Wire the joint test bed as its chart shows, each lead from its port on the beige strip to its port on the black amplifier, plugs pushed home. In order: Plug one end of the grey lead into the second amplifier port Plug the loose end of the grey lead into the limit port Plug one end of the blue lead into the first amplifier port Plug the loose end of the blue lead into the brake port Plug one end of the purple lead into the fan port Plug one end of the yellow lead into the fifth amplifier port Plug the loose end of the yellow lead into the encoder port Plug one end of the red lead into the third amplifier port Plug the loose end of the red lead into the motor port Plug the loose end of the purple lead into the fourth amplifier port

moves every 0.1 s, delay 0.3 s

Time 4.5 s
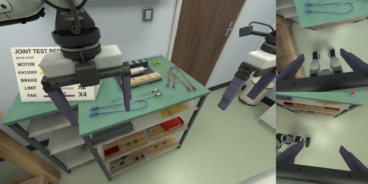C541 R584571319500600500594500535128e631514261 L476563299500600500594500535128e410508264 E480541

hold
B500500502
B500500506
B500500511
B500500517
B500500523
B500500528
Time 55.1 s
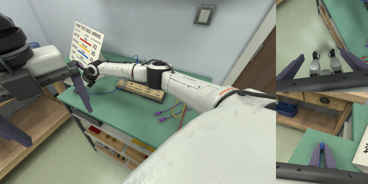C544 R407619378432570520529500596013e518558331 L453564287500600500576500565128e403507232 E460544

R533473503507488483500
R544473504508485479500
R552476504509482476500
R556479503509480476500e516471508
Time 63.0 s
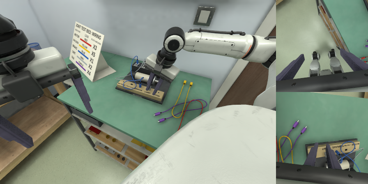C544 R517599353479597511424476560028e600535322 L453565287500600500576500565128e403507232 E460544

R521501482477514517500e520510469
R518503483478513516500
R514506484480511514500
R507511488486508509500
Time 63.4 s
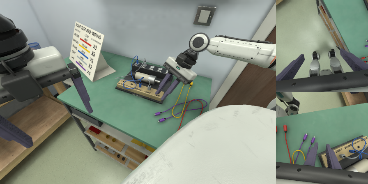C544 R528600345450585483448486584028e615538304 L453564287500600500576500565128e403507232 E460544

R501513493492505505500
R499509497
R500503499499500500500
hold
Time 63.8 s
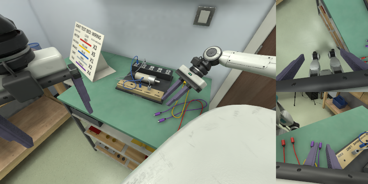C544 R532604339435571473461499592028e619540298 L453565287500600500576500565128e403507233 E460544

hold
R493507497e499508502 Le502504500
R487515494
R485521494
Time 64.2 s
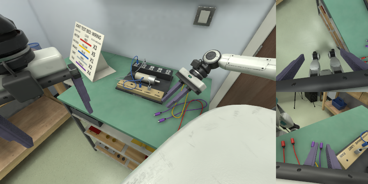C544 R532605339435571472461500592028e618540299 L453565287500600500576500565128e403507233 E460544

R486524494500499500500
R491523496
R497517499
R500511500
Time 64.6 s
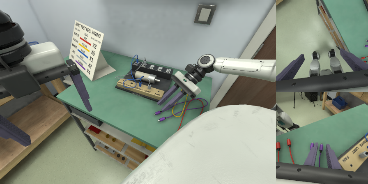C544 R526612336435571472460500592028e616539303 L453562287500600500576500565128e403506232 E460544

R500507500
R500504500
hold
hold
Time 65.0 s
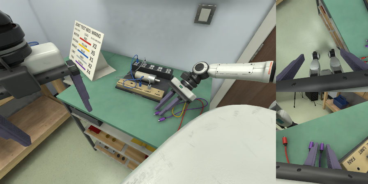C544 R525618336435571472460500592028e615539305 L453563287500600500576500565128e403506232 E460544

R500500500500500500472
hold
hold
hold
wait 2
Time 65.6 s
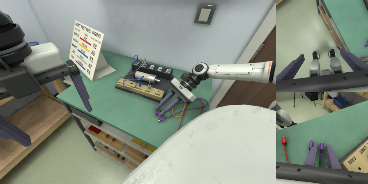C544 R525618336435571472460500592013e615539305 L453563287500600500576500565128e403506232 E460544

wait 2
R500491503500497496500
R499484507499493492500
R496484513499487485500
R494487518500482479500
R494491521502480475500
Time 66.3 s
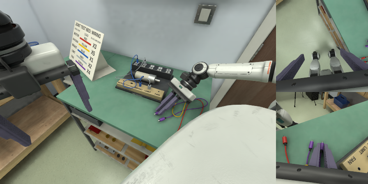C544 R525615337439573469457502590013e613538308 L453563287500600500576500565128e403506232 E460544

R496494521506481474500
R498494518511482475500e453485531
R500493515516483476500
R502492513521484479500
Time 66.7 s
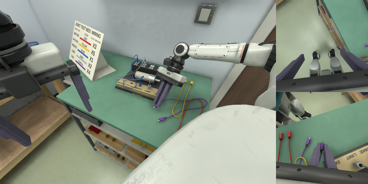C544 R523610345475588459438518576013e593534327 L453563287500600500576500565128e403506232 E460544

R503492510524485483500
R504491508526486486500
R505490507528487487500
R506490508529487489500e493491502
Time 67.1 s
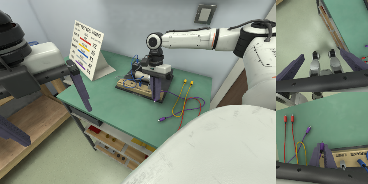C544 R523607352515597484427522564013e581528334 L453562287500600500576500565128e403506232 E460544

R507490510529487491500
R507492514528487492500
R507495519526488493500
R505499521518491496500
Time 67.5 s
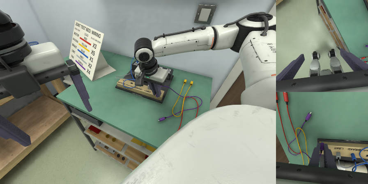C544 R525603355531590531417510555013e577525335 L453562287500600500576500565128e403506232 E460544

R503502519509495498500
R502502512
hold
hold
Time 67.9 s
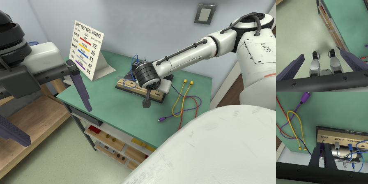C544 R528601363531572563410500544013e577527335 L453562287500600500576500565128e403506232 E460544

hold
R500501500
R500503500
R500505500501499500500
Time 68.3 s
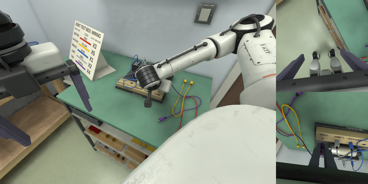C544 R528601365530571564410500543013e577527335 L453562287500600500576500565128e403506232 E460544

R500506500
R500506500
R500505500
R500505500
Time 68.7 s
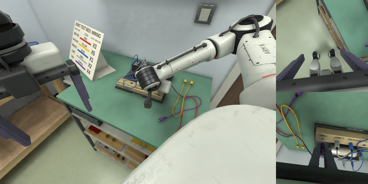C544 R528602365530570564409500542013e577527335 L453562287500600500576500565128e403506232 E460544

R500505500
R500506500
R500507500
R500508500
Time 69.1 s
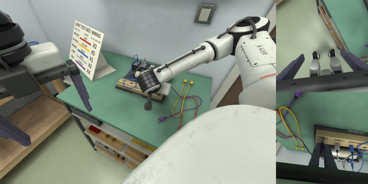C544 R528605365530570565409500542013e576529336 L453562287500600500576500565128e403506233 E460544

R500509501
R500511501
R500510501
R500511501
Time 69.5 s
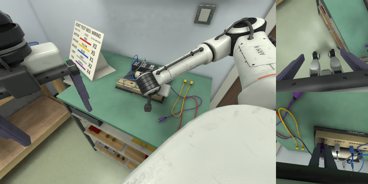C544 R528606365530569566409500542013e575529337 L453562287500600500576500565128e403506233 E460544

R500501501499500500500
hold
R500501501498500501500
hold
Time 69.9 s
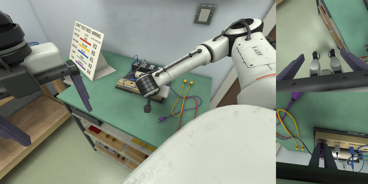C544 R528607366531568566410499543013e574530337 L453563287500600500576500565128e403506233 E460544

hold
hold
R500500500
hold
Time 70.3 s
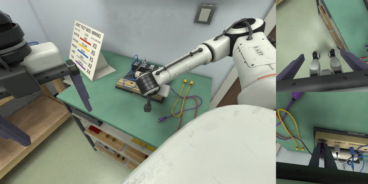C544 R528607365531570565410500543013e575529336 L453562287500600500576500565128e403506233 E460544

hold
hold
R500500500500500500515
R500500500500500500507
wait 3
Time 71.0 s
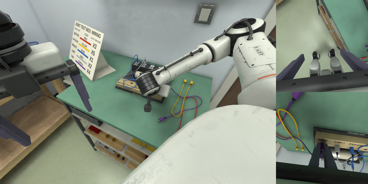C544 R528607365531570565410500543014e575529336 L453562287500600500576500565128e403506232 E460544

hold
hold
hold
hold
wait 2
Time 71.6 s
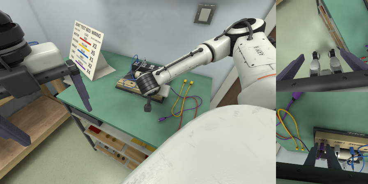C544 R528607365530570565410500543020e575529336 L453562287500600500576500565128e403506232 E460544

R498495495
R494486488499500500508
R491477483
R491470481
R493466486499499502500
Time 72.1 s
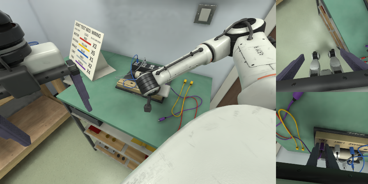C544 R528605363530570565410500543020e574528336 L453562287500600500576500565128e403506232 E460544

R497466494496497505500
R511479510494496508500
R527496529493495510500
R540508539494496508500
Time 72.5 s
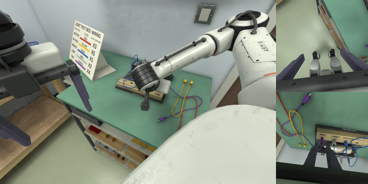C544 R524593357529571564409499542028e574525336 L453563287500600500576500565128e403506232 E460544

R548512539498498504500
R553515535501501500500
R558517531504503495500
R557519527506505492500e518516475
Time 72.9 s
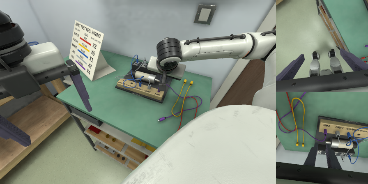C544 R535589367515580558407491536028e599532322 L453562287500600500576500565128e403506232 E460544

R551523523507506491500e509512485
R538523518506505492500e504502494
R522522511504503494500e500493502
R510515506503502496500
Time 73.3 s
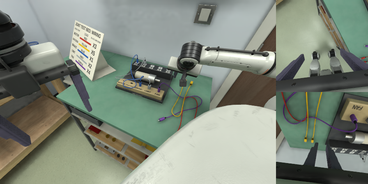C544 R562598382523576561409495541028e613542307 L453562287500600500576500565128e403506232 E460544

R503507502
R500502500500500500500
hold
hold
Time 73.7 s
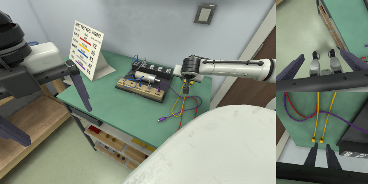C544 R571606387532570564411500545028e613540308 L453563287500600500576500565128e403506232 E460544

R505503510
R510508520
R513513524
R513517524
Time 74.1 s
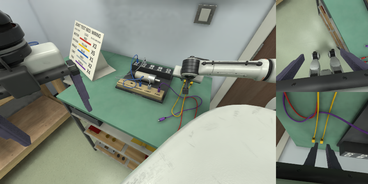C544 R571606387531571564410499545028e613540308 L453563287500600500576500565128e403506232 E460544

R509518517500500500500
R504517508
R501513502500500500500
R501508500
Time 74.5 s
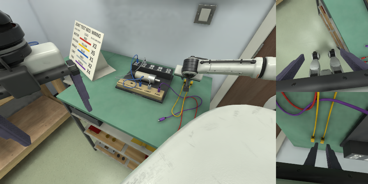C544 R576613398532571563411500545028e610539312 L453563287500600500576500565128e403506232 E460544

R500504500
hold
hold
R500501499500500500472
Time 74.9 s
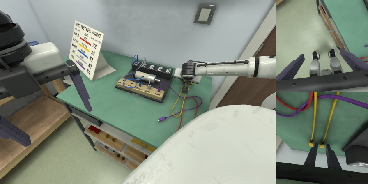C544 R577618399532571563411500545028e609539313 L453563287500600500576500565128e403506232 E460544

hold
R500500500
hold
hold
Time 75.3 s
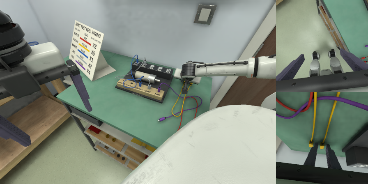C544 R577618399532571563411500545017e609539313 L453563287500600500576500565128e403506232 E460544

hold
R498491501499503503500
R496481502498507507500
R492475504496513513500
R488474506494518518500
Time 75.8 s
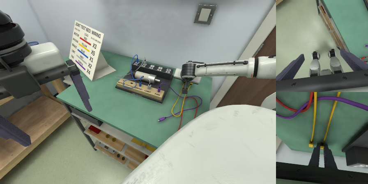C544 R577616399532572562412498547013e609539313 L453563287500600500576500565128e403506232 E460544

R485477506493520521500
R484480505492520522500
R484482503492520523500
R484485502492520524500
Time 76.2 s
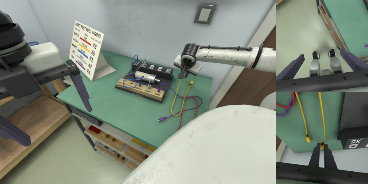C544 R572606401525584548429482568013e607537315 L453563287500600500576500565128e403506232 E460544

R485487501493519525500
R486488500493518526500
R486489500493518527500
R486490500494517527500
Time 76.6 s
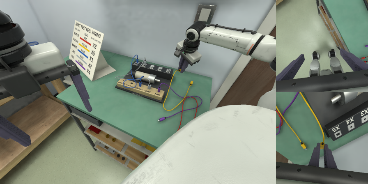C544 R565599402507594534457472586013e604535318 L453563287500600500576500565128e403506232 E460544

R487491499494517526500
R489492500494517526500
R489494502493517527500
R489497504493517527500
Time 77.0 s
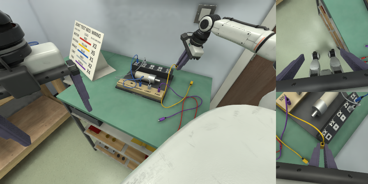C544 R558594402473593526499473596013e607536315 L453563287500600500576500565128e403506232 E460544

R488501509493516525500
R488504514494514522500
R490507517496510515500
R493508517498506508500
